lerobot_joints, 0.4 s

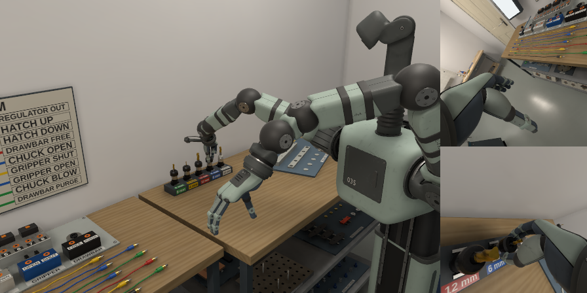R joints 124 40 -43 68 22 -35 58, 285 -743 946, -1 0 -100, -58 -81 0, 27, tips 12 19 104, 20 59 105, 5 58 105, -9 36 48. L joints 153 1 32 91 32 -25 0, 570 72 1155, 0 0 -100, -100 0 0, 81, tips 13 10 103, 18 -89 104, 3 -89 105, -11 -90 102. Torso joints 743. Base. Camera 872 690 1579, -38 -86 -35, -91 42 -3
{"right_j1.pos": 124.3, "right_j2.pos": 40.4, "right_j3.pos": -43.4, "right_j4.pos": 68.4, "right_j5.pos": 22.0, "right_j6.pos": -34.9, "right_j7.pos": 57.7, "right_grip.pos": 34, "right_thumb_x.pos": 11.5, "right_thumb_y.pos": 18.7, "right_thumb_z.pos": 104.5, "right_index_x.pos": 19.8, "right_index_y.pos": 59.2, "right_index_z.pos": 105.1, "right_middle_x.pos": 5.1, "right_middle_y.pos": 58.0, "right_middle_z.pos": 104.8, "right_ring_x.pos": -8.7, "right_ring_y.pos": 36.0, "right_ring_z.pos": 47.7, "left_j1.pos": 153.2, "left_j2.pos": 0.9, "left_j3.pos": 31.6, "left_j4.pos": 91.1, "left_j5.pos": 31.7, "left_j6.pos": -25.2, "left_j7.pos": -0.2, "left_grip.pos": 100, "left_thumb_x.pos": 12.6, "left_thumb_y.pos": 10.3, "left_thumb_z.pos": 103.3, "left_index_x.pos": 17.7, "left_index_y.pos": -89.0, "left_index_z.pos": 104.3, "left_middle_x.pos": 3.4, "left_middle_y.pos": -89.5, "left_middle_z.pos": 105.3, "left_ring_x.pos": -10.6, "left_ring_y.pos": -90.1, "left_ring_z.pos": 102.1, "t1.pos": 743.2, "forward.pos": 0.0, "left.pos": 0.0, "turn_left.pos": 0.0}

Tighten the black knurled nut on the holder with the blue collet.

{"right_j1.pos": 104.7, "right_j2.pos": 45.5, "right_j3.pos": -37.2, "right_j4.pos": 38.8, "right_j5.pos": 29.5, "right_j6.pos": -69.5, "right_j7.pos": 74.8, "right_grip.pos": 31, "right_thumb_x.pos": 11.9, "right_thumb_y.pos": 19.6, "right_thumb_z.pos": 104.7, "right_index_x.pos": 20.1, "right_index_y.pos": 58.9, "right_index_z.pos": 105.0, "right_middle_x.pos": 5.6, "right_middle_y.pos": 57.6, "right_middle_z.pos": 104.8, "right_ring_x.pos": -8.6, "right_ring_y.pos": 36.0, "right_ring_z.pos": 47.7, "left_j1.pos": 153.3, "left_j2.pos": 0.9, "left_j3.pos": 31.6, "left_j4.pos": 91.2, "left_j5.pos": 31.7, "left_j6.pos": -25.2, "left_j7.pos": -0.2, "left_grip.pos": 100, "left_thumb_x.pos": 12.6, "left_thumb_y.pos": 10.3, "left_thumb_z.pos": 103.3, "left_index_x.pos": 17.8, "left_index_y.pos": -89.0, "left_index_z.pos": 104.3, "left_middle_x.pos": 3.4, "left_middle_y.pos": -89.5, "left_middle_z.pos": 105.3, "left_ring_x.pos": -10.6, "left_ring_y.pos": -90.1, "left_ring_z.pos": 102.1, "t1.pos": 743.3, "forward.pos": 0.1, "left.pos": 0.1, "turn_left.pos": 0.0}
